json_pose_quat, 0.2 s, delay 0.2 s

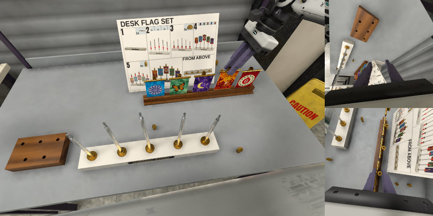R 567 -363 140, 1 34 -94, 100 -3 0, 22. L 462 411 263, 42 -53 -74, 78 62 0, 51. Base. Head -10 55. Camera 141 -12 553, 56 -10 -82, -17 -99 0
{"right": {"position": [0.567, -0.363, 0.140], "rotation": [0.120, -0.707, -0.685, -0.125], "gripper": 0.022}, "left": {"position": [0.462, 0.411, 0.263], "rotation": [0.323, 0.405, 0.841, -0.158], "gripper": 0.051}, "base": [0.000, 0.000, 0.000], "head": [-0.172, 0.960]}

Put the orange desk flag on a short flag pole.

{"right": {"position": [0.567, -0.363, 0.150], "gripper": 0.000}}
